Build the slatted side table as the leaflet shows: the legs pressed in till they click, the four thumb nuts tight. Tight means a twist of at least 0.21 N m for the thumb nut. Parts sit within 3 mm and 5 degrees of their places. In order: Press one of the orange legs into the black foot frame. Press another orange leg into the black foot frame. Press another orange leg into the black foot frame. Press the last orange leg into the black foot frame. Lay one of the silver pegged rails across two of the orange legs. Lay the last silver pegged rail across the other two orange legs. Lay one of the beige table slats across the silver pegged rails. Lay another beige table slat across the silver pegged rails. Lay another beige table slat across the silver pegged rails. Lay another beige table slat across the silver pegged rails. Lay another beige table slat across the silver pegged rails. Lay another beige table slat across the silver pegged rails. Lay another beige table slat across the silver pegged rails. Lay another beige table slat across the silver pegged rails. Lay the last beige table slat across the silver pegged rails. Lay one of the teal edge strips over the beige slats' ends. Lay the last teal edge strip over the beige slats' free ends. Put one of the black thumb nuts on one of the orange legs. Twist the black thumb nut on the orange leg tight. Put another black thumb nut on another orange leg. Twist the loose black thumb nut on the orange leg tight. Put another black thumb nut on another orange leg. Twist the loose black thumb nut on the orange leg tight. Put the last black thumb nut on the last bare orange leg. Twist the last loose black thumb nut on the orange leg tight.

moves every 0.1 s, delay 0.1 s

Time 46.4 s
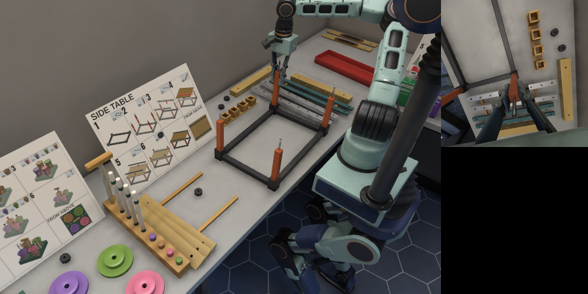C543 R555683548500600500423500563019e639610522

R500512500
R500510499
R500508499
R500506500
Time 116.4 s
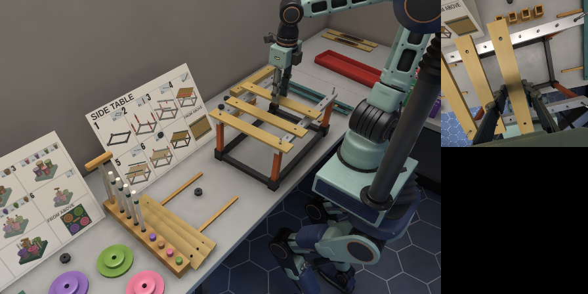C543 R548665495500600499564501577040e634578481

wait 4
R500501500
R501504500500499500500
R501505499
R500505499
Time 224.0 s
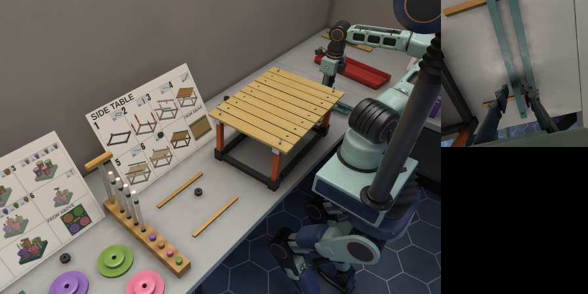C543 R610710560500600499567500574033e680635506

R499511501
R499509500
R499507500
R500505500
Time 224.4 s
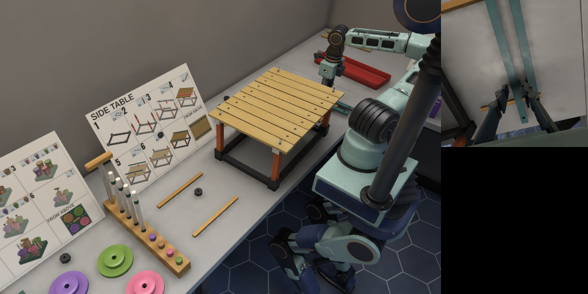C543 R610715560501600499567500574033e680637507

hold
hold
R500500500500500500467
hold
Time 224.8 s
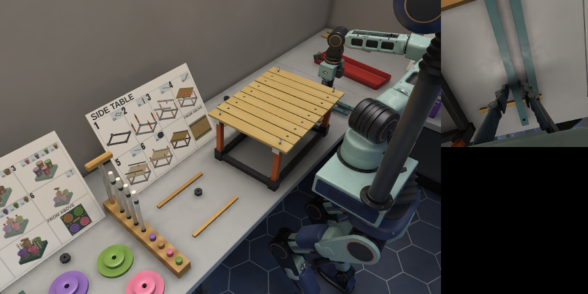C543 R610716560500600499567500574033e680637507

hold
hold
hold
hold
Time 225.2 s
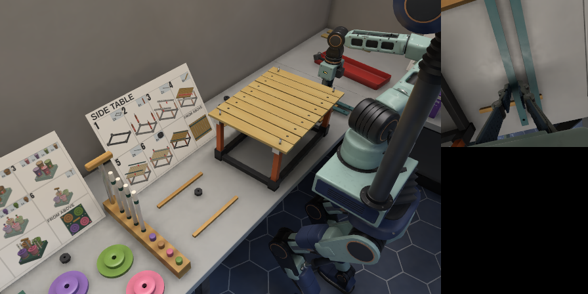C543 R610716560500600499567500574019e680637507

hold
hold
R500490500e500498499
R500479500e500493497
R500466500e498485495
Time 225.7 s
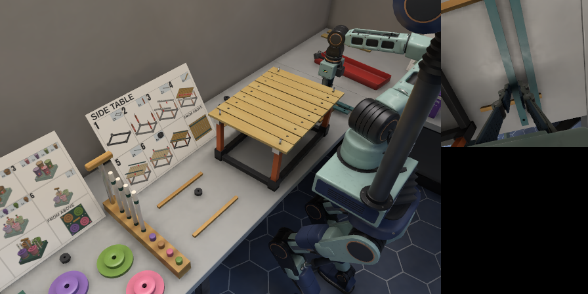C543 R610711560500600499567500574019e680636507

R500457501e496480495
R499449500e494477495
R497447499500499500500e492476495
R495447498500496500500e490477496
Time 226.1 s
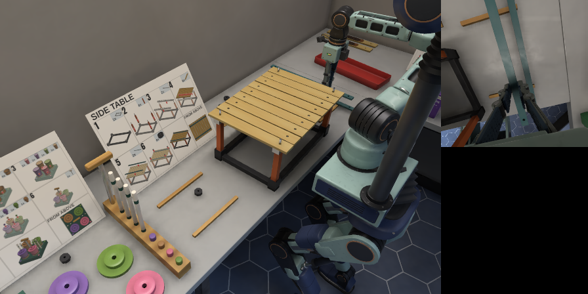C543 R609691560500600500567500575019e677626504

R491447496500494500500e488479499
R485450493500490500500e485478501
R478456490500486499500e480470498
R468465486500479499500e476471501
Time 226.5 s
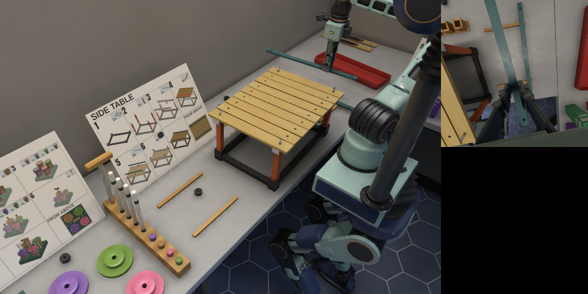C543 R603669557500600500555500584019e671616503

R459474481499474500500e474473503
R455484480499471500500e475482509
R453489479500469501500e476494516
R451493479500468501500e475501522
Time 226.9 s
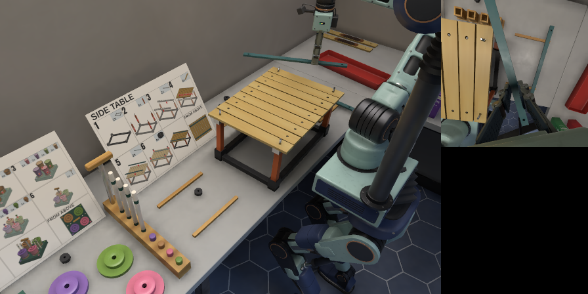C543 R586661549501600499520500598019e662608505

R452496479500468501500e472503524
R451498479500468501500e468496518
R450499479499468501500e464491512
R451498479499468501500e463495514
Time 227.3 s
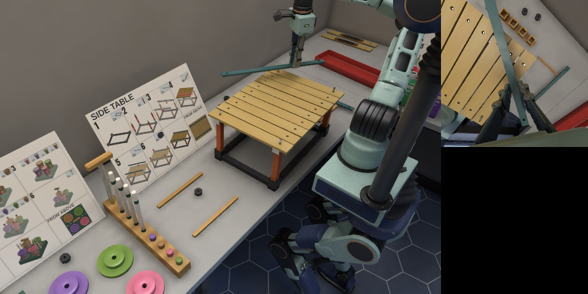C543 R565659540501600500471501596019e649607514

R452499479500469501500e463503518
R458502482500473501500e466506517
R464503484500477501500e470507514
R475504489500483501500
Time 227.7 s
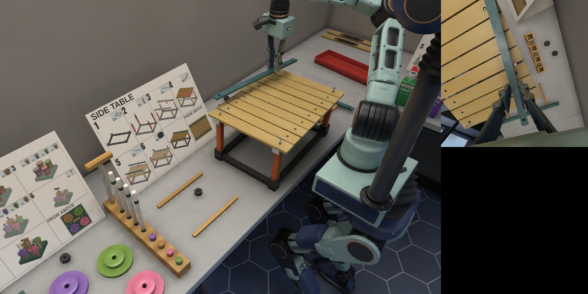C543 R545659531502600500433502574019e632607521

R485505494500490501500
R493505497500495501500
R497504499
R499502499
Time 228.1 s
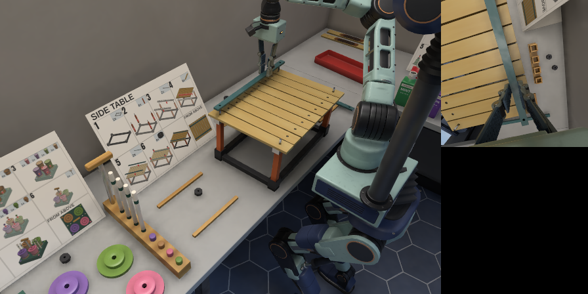C543 R539662528501600500423501564019e625609524

R500501500499500501500
hold
hold
hold
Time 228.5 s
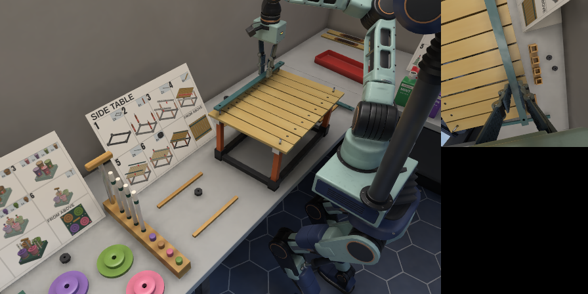C543 R539662528500600499423501564019e626609524

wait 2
R500501500
R499503500500499500500
R499504500
R500505500500499499500
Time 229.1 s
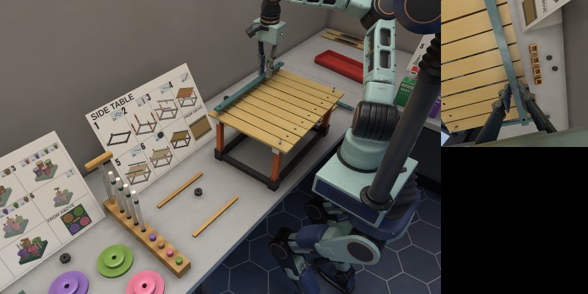C543 R539663528501600500422501563019e626609525

R500505500
R500505500501500500500
R501505500
R501503500
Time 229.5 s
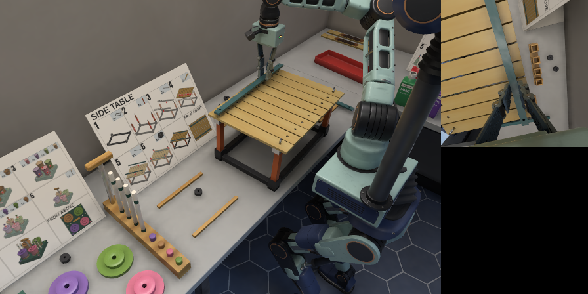C543 R539665528501600501422501563019e625610525

R500503500
R500504500500500499500
R500504500
hold
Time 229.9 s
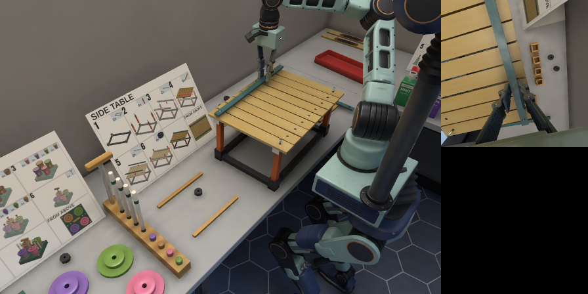C543 R539667528502600501422501563019e625610525

R501503500
R501504499
R500504500
R500504500500499500500
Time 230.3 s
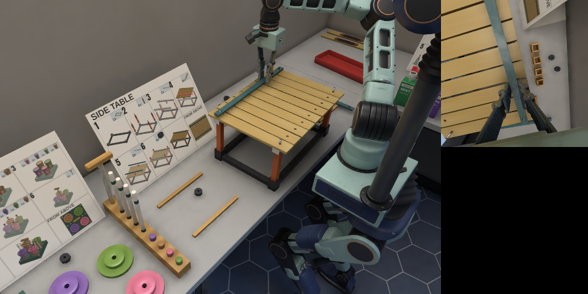C543 R539668528501600500422501563019e626610525

R500504500
R500500500500500500500
hold
hold
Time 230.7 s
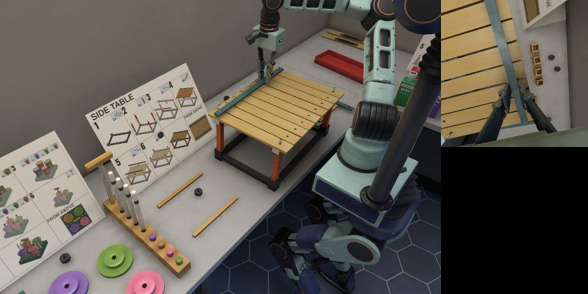C543 R539668528501600500422501563019e626610525

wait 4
R500499500
hold
R499499500
R499499500499500500500
hold
R500500501
